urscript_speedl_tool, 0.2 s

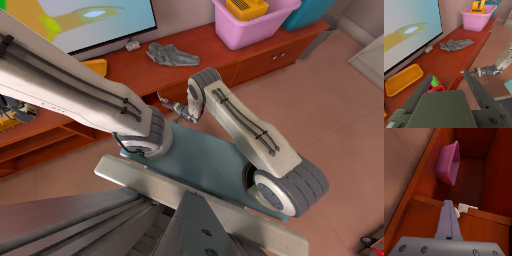R -177 704 437, -79 34 50, -29 -94 18, 0. L -380 336 305, 37 56 74, 89 0 -45, 80. Camera 818, 0 93 36, 100 0 0

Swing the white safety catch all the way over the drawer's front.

speedl(in_tool([-0.052, 0.019, -0.042, 0.00, 0.00, 0.00]), a=5) # right
rq_move(255) # right
speedl(in_tool([0.000, 0.000, 0.000, 0.00, 0.00, 0.00]), a=5) # left
rq_move(0) # left
